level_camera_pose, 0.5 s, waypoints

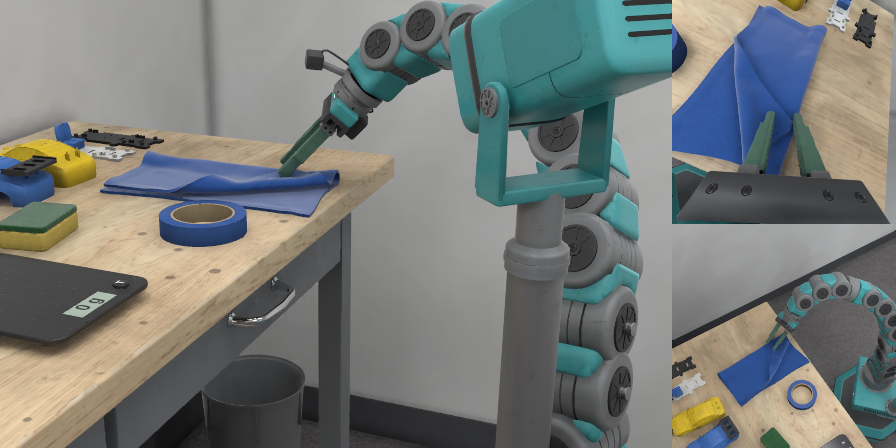R -70 396 1388, -66 74 14, 4 -16 99, 27. Camera 1325, 0 33 94, 100 0 0
R482599597434574514504484599027

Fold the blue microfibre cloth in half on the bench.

R482599596434574514504484599016
